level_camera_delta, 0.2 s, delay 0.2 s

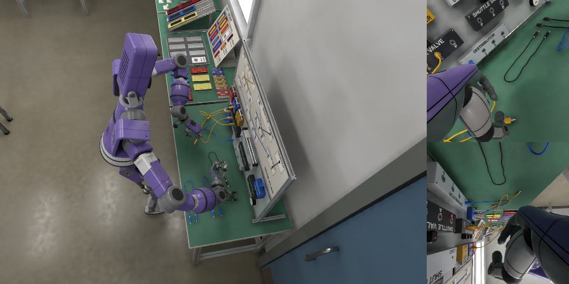R 172 1344 705, 37 -39 84, -43 73 53, 6, tips 18 32 106, 18 62 107, 6 44 74, -10 41 66. L -2 1478 927, -5 100 -8, -99 -4 16, 12, tips 18 -28 107, 18 -66 108, 7 -44 74, -10 -40 66. Base. Camera 1576, 7 85 52, 100 -8 0

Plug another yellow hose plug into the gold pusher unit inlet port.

R500500500500500500501t500499500i501501500m500500501r500500500 L513545516505519494501t500500500i500500500m500500500r500500499 B500500500
